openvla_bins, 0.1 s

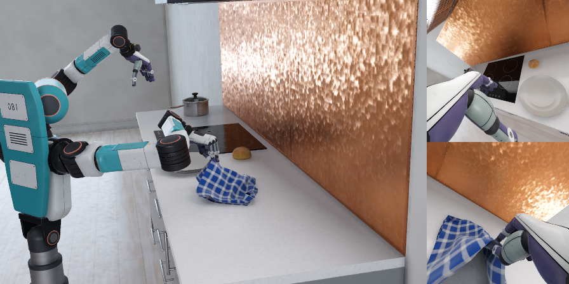R 3 69 1961, 34 92 20, 93 -29 -24, 0, tips 16 45 120, 16 59 122, 7 33 70, -7 29 64, -17 31 57. L -295 -257 2183, 5 97 26, -56 24 -80, 93, tips 15 10 122, 21 -103 119, 4 -105 123, -13 -106 119, -28 -102 98. Camera 1615, -5 -96 -26

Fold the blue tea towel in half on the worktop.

121 135 134 129 138 130 0 128 128 128 128 128 128 128 128 128 128 128 128 128 128 128 128 128 128 128 128 128 255 128 128 128 128 128 128 128 128 128 128 128 128 128 128 128
